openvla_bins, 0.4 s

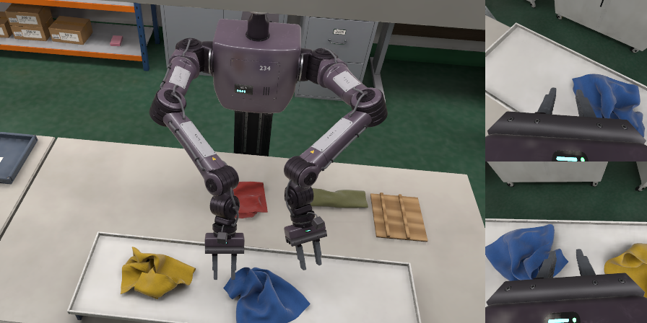R -53 328 1315, -1 98 19, -100 -1 -5, 39. L 198 296 1323, 19 97 17, -94 23 -25, 38. Base. Camera 2130, 3 -69 -72

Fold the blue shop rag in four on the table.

136 134 136 129 131 130 98 118 153 121 123 100 96 89 128 128 128
